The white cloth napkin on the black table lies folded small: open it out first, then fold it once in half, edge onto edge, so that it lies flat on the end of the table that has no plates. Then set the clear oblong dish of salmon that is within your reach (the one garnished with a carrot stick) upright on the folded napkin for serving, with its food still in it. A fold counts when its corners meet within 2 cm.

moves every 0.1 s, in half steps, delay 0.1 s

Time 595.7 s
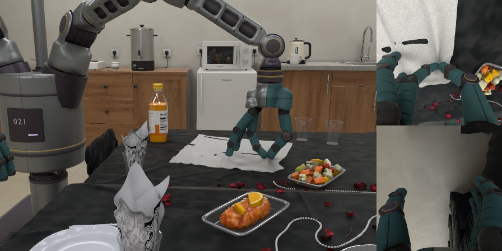C512 R356575471500600500600500493202t500381732i537616735m500616735r463616735e301428548 L567586553502600498592498460000t500512732i537376732m500488735r463376732e469447570

L488468508
hold
L499498501
L499498501501500501500
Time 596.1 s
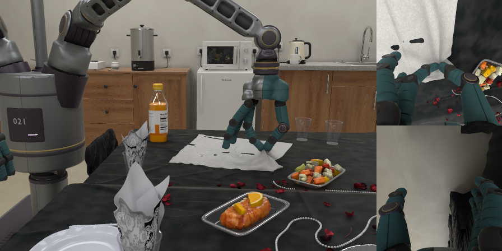C512 R356575471500600500600500493202t500381732i537616735m500616735r463616735e301428548 L565581554502600499592498460000t500512732i537376732m500488735r463376732e466441570

hold
hold
hold
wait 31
L483494506
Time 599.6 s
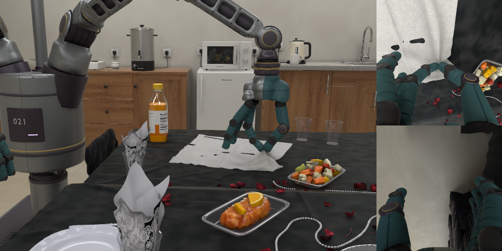C512 R356575471500600500600500493202t500381732i537616735m500616735r463616735e301428548 L565581554501600499592498460000t500512732i537376732m500488735r463376732e466441570

L465494512
L444492517
L430492520
L423494525501498501500
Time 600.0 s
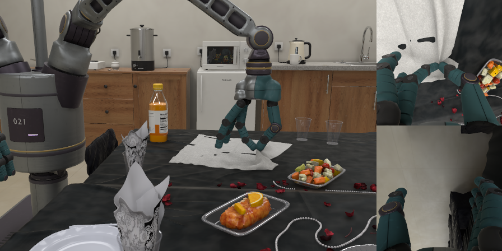C512 R356575471500600500600500493202t500381732i537616735m500616735r463616735e301428548 L557581557502600499592498460000t500512732i537376732m500488735r463376732e462436569

L422494526
L420496525
L419496526
L416498529503498503500
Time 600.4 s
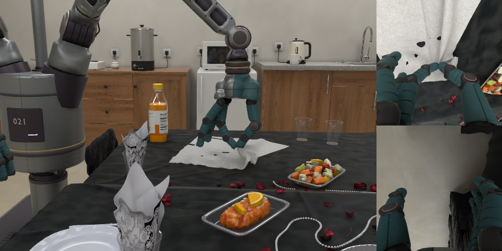C512 R356575471500600500600500493202t500381732i537616735m500616735r463616735e301428548 L541581562503600498592497460000t500512732i537376732m500488735r463376732e454423570

L418498528
L420502525
L427504523
L432508522
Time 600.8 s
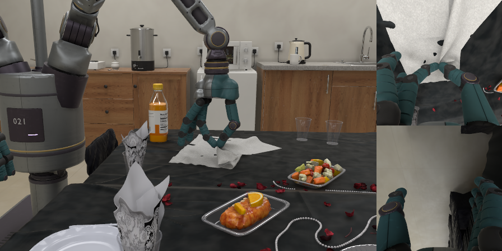C512 R356575471500600500600500493202t500381732i537616735m500616735r463616735e301428548 L524582567503600499592497461000t500512732i537376732m500488735r463376732e446413572

L436510520
L443512518
L453512516
L460514515500500503500
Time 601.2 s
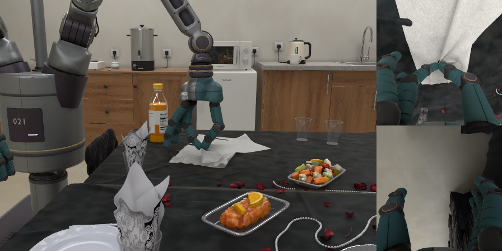C512 R356575471500600500600500493202t500381732i537616735m500616735r463616735e301428548 L512585571503600499592497461000t500512732i537376732m500488735r463376732e443408574

L465514512
L471510511
L478506507
L487500505
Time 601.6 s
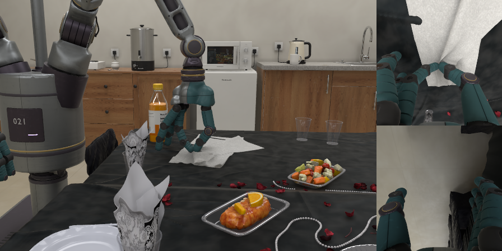C512 R356575471500600500600500493202t500381732i537616735m500616735r463616735e301428548 L504588574502600499592498461000t500512732i537376732m500488736r463376732e443407575

hold
L499496501
hold
hold
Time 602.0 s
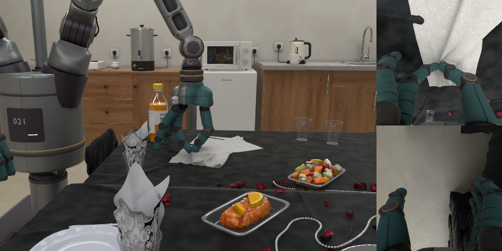C512 R356575471500600500600500493202t500381732i537616735m500616735r463616735e301428548 L504588574501600499592498461000t500512732i537376732m500488736r463376732e443407575

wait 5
Lt500478488i500493497m500535480r500494498
Lt500499495i500477488m500510491r500480490
Lt500520499i500464478m500485498r500468481
Lt500525501i500472482m500478500r500472481
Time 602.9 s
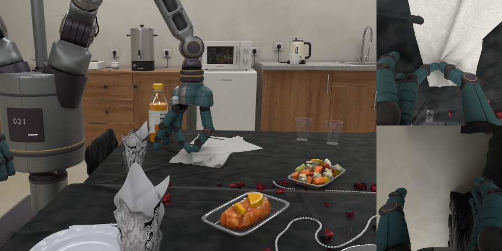C512 R356575471500600500600500493202t500381732i537616735m500616735r463616735e301428548 L504588574501600499592498461000t500512731i537368728m500488735r463368729e443407575

Lt500525502i500482486m500474503r500480485
Lt500513501i500492493m500487502r500489491
Lt500504500m500497500
Lm500501500
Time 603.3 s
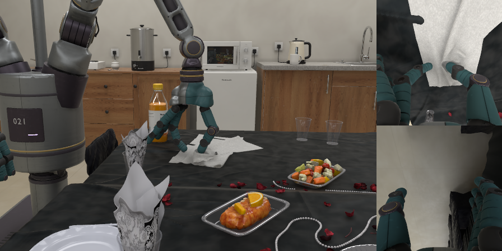C512 R356575471500600500600500493202t500381732i537616735m500616735r463616735e301428548 L504588574501600499592499461043t500537732i537338708m500465735r463337708e443407575

hold
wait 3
L499490501
L499482501
L497466503
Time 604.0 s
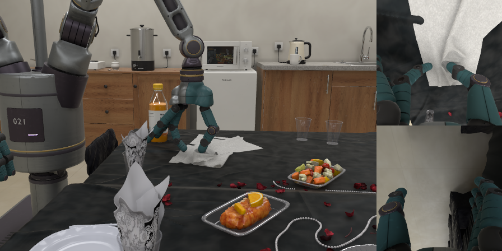C512 R356575471500600500600500493202t500381732i537616735m500616735r463616735e301428548 L504587574501600499592498461043t500537732i537336707m500466734r463336707e442406575

L499452504
L509448508500502500500
L522454515500508500500
L549470526501518501500
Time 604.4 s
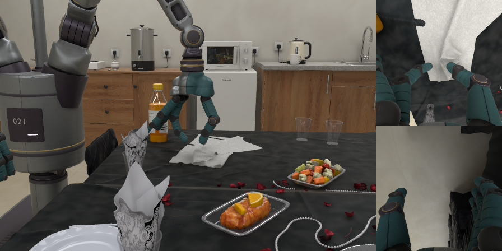C512 R356575471500600500600500493202t500381732i537616735m500616735r463616735e301428548 L506578575502600499591498459043t500537732i537336707m500466734r463336707e438401579

L577484540501526501500
L593494550500530500500
L597496554499530499500
L596496552499530499500
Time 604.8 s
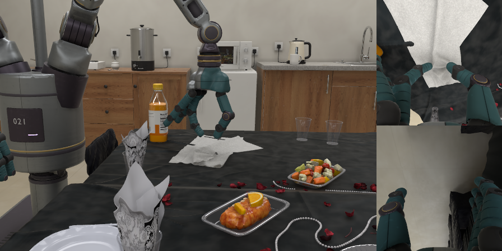C512 R356575471500600500600500493202t500381732i537616735m500616735r463616735e301428548 L522576582501600500582499443043t500537732i537336707m500466734r463336707e446404582

L596494549499532499500
L596496549497532497500
L594498551498530496500
L587504550498528496500
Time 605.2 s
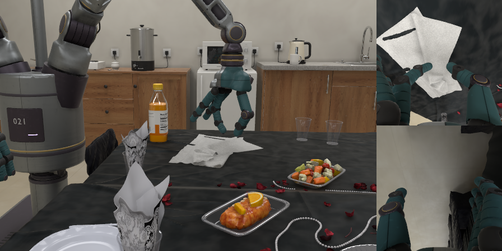C512 R356575471500600500600500493202t500381732i537616735m500616735r463616735e301428548 L542576592499600499566500425043t500537732i537336707m500466734r463336707e460411587

L578512545497526497500
L565516538497522497500
L549514529498516496500
L526506516498508496500
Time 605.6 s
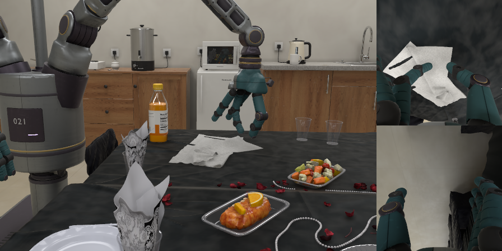C512 R356575471500600500600500493202t500381732i537616735m500616735r463616735e301428548 L558580601498600499551500414043t500537732i537336707m500466734r463336707e472421593

hold
hold
hold
L499508501500500497500
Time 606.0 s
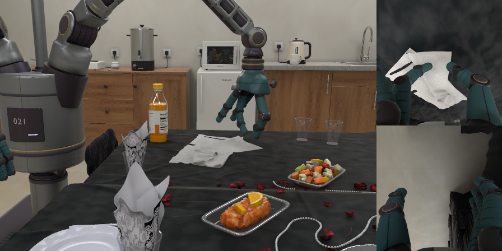C512 R356575471500600500600500493202t500381732i537616735m500616735r463616735e301428548 L560580602500600498549499413043t500537732i537336707m500466734r463336707e474423595

L499522504
L498536509
L499538507
L497528506
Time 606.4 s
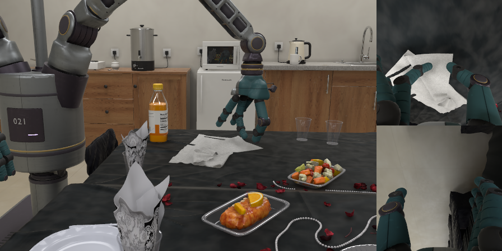C512 R356575471500600500600500493202t500381732i537616735m500616735r463616735e301428548 L560588603500600499549499413043t500537732i537336707m500466734r463336707e476427594

L497514503
L499504501
L499504501
L499504501
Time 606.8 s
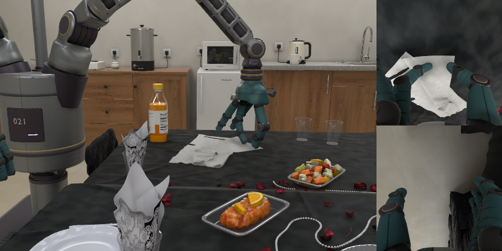C512 R356575471500600500600500493202t500381732i537616735m500616735r463616735e301428548 L560590603500600499549499413042t500537732i537336707m500466734r463336707e477429594

L499504501
Lt500499500
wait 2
L499500501m500500501
L499498501
Lt500499500
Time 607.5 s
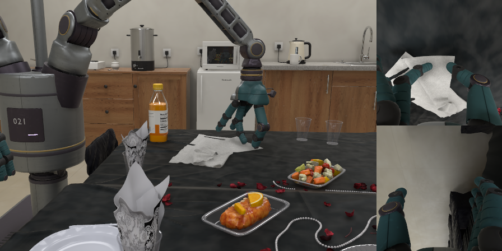C512 R356575471500600500600500493202t500381732i537616735m500616735r463616735e301428548 L560590603500600499549499413042t500537732i537336707m500466734r463336707e477429594

hold
Lt500497500m500502501
L499498501500500500500t500495500m500505500
Lt500495500
Lt500495500m500506500
Lt500495500m500505500
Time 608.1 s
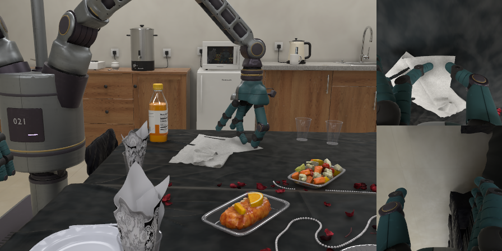C512 R356575471500600500600500493202t500381732i537616735m500616735r463616735e301428548 L560590603500600499549499413035t500533732i537336707m500469735r463336707e477429594

Lt500495500m500505500
Lt500495500m500506500
Lt500495500
Lt500495500m500505500
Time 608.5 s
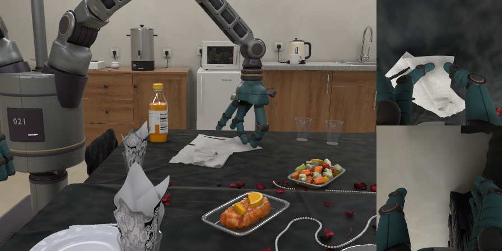C512 R356575471500600500600500493202t500381732i537616735m500616735r463616735e301428548 L560590603500600499549499413025t500527732i537336707m500474735r463336707e477429594

Lt500495500m500506500
Lt500495500
Lt500495500m500506500
Lt500495500m500506500
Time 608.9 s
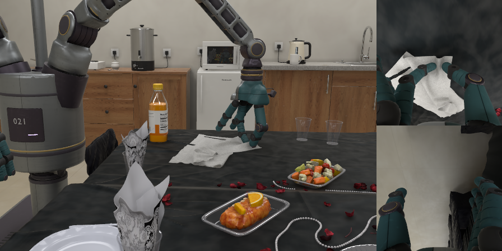C512 R356575471500600500600500493202t500381732i537616735m500616735r463616735e301428548 L560590603500600499549499413014t500522732i537336707m500480735r463336707e477429594

Lt500495500m500506500
Lt500495500m500506500
Lt500495500m500506500
L499498501t500495500m500506500
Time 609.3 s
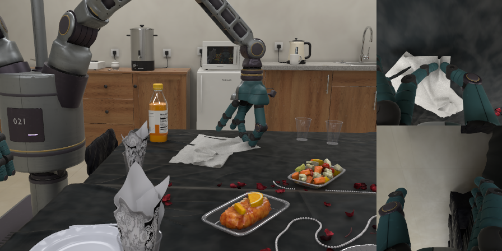C512 R356575471500600500600500493202t500381732i537616735m500616735r463616735e301428548 L560590603500600499549499413003t500517732i537336707m500486735r463336707e477429594

Lt500495500m500506500
Lt500498499m500503499
Lt500487494i500505504m500519491r500503503
Lt500476489i500510508m500535482r500508506
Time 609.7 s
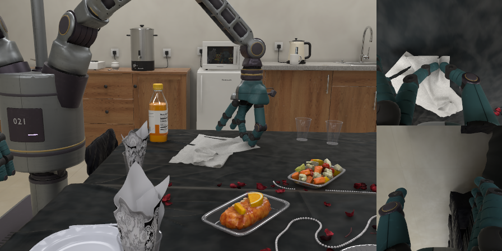C512 R356575471500600500600500493202t500381732i537616735m500616735r463616735e301428548 L560590603500600499549499413000t500515733i537336707m500488736r463336707e477429594

Lt500469484i500510508m500546473r500512510
Li500510508r500513510
Li500510507m500545474r500508506
Li500511507r500504503
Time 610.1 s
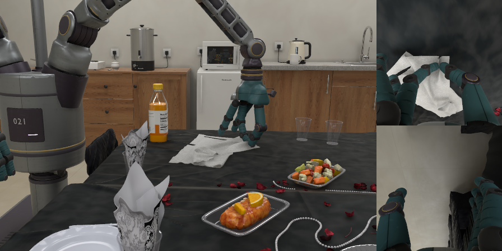C512 R356575471500600500600500493202t500381732i537616735m500616735r463616735e301428548 L560590603500600499549499413000t500515732i537348716m500488735r463354722e477429594

Li500511507r500501500
Li500511507
L499498501501500501500i500511506r500501500
Li500511506r500507504
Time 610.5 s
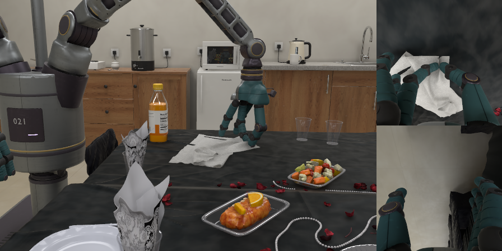C512 R356575471500600500600500493202t500381732i537616735m500616735r463616735e301428548 L560590603500600499549499413000t500515732i537362725m500488735r463358724e477429594

L499500501503500500500i500511506r500509505
L499500501503500500500i500509505r500508505
Lr500506503
L497500503503500503500r500505502
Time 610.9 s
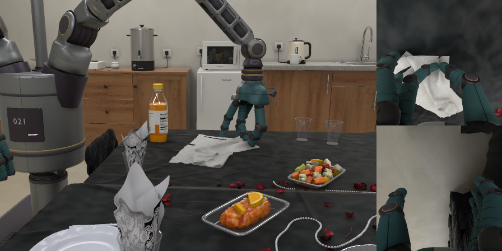C512 R356575471500600500600500493202t500381732i537616735m500616735r463616735e301428548 L560590603500600500549500413000t500514732i537375732m500488735r463367729e477429593

L497500503i500501500r500503501
L497500503503500503500r500503501
L497500503r500504502
L497500503504500501500r500504502
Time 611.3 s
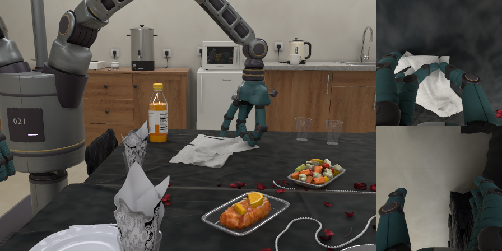C512 R356575471500600500600500493202t500381732i537616735m500616735r463616735e301428548 L561590603498600502549502413000t500515732i537376732m500488735r463372731e477431592

Lr500504501
hold
L497500503
hold
hold
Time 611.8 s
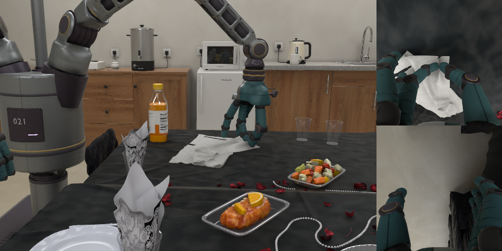C512 R356575471500600500600500493202t500381732i537616735m500616735r463616735e301428548 L561590603498600503549503413000t500514732i537376732m500488735r463376732e477431591

hold
L489482509499500499500
L482464516494500497500
L480450519493500496500
L481450518494500497500
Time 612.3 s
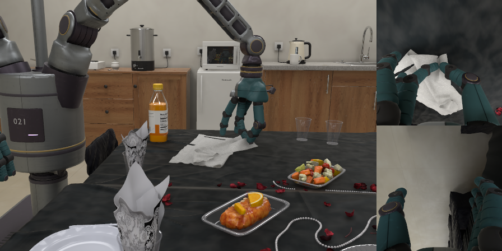C512 R356575471500600500600500493202t500381732i537616735m500616735r463616735e301428548 L559586605500600501549501413000t500515732i537376732m500488735r463376732e475427593

L486468509
hold
hold
hold
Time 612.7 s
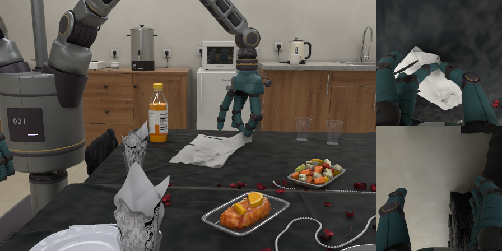C512 R356575471500600500600500493202t500381732i537616735m500616735r463616735e300428548 L556581606501600499549498413000t500515732i537376732m500488735r463376732e472419596

hold
hold
L497494503
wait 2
L500496503
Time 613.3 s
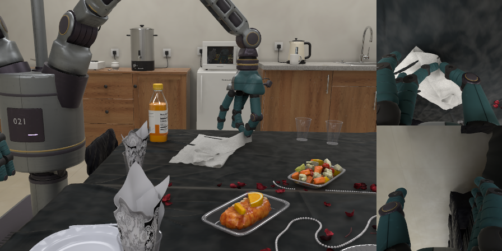C512 R356575471500600500600500493202t500381732i537616735m500616735r463616735e301428548 L556581606500600499549499413000t500515732i537376732m500488735r463376732e473420596

hold
hold
hold
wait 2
L486494509499494499500
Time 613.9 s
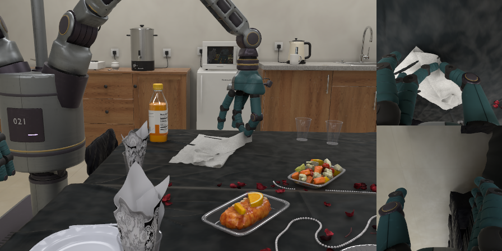C512 R356575471500600500600500493202t500381732i537616735m500616735r463616735e301428548 L557581607500600499549499413000t500515732i537376732m500488735r463376732e473420596

L473492521499488499500
L459490533500480500500
L449488541500474500500
L445492545500472500500
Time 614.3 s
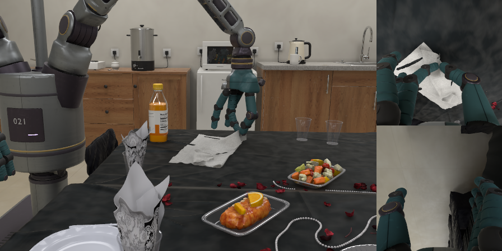C512 R356575471500600500600500493202t500381732i537616735m500616735r463616735e301428548 L551580611501600499558498419000t500515732i537376732m500488735r463376732e471416597

L441494549500470503500
L440498548500468503500
L440502548501466501500
L441506547501468501500
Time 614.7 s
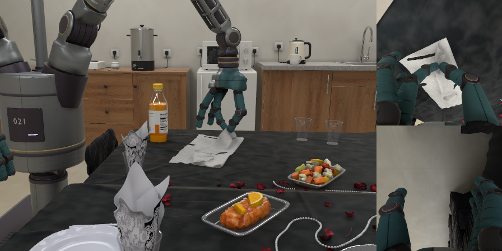C512 R356575471500600500600500493202t500381732i537616735m500616735r463616735e301428548 L537580622502600499577497437000t500514732i537376732m500488735r463376732e466408601

L445510542500470503500
L451514539500474503500
L455518535501476501500
L460518529501482501500
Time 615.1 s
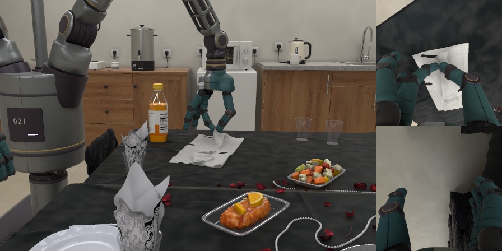C512 R356575471500600500600500493202t500381732i537616735m500616735r463616735e301428548 L527584630502600499589497454000t500514732i537376732m500488735r463376732e466406604

L467518524501490501500
L477514517500494503500
L484510512
L490504508501498501500
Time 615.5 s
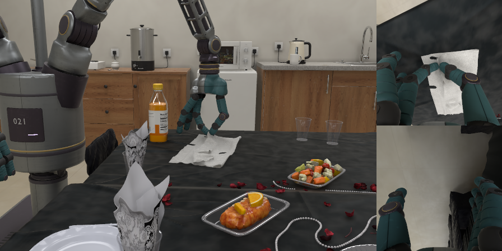C512 R356575471500600500600500493202t500381732i537616735m500616735r463616735e301428548 L522588634501600499591498459000t500514732i537376732m500488735r463376732e467407606

hold
hold
hold
hold
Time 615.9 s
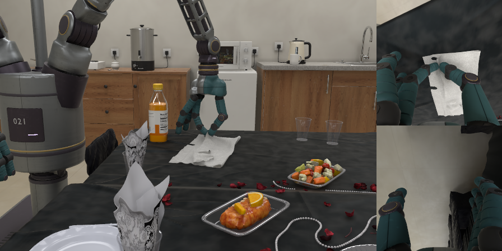C512 R356575471500600500600500493202t500381732i537616735m500616735r463616735e301428548 L521588634501600500591499460000t500514732i537376732m500488735r463376732e467407605

hold
hold
L500498500
hold
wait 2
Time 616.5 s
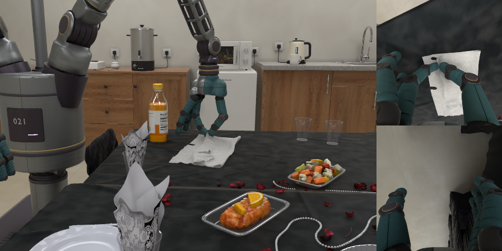C512 R356575471500600500600500493202t500381732i537616735m500616735r463616735e301428548 L521588634501600500591499460000t500514732i537376732m500488735r463376732e467407605

hold
L501498501
L503500500
L503500500t500471485m500544475
L503500500t500484491i500489495m500528484r500489495
L503500500t500510498i500474485m500495496r500473485
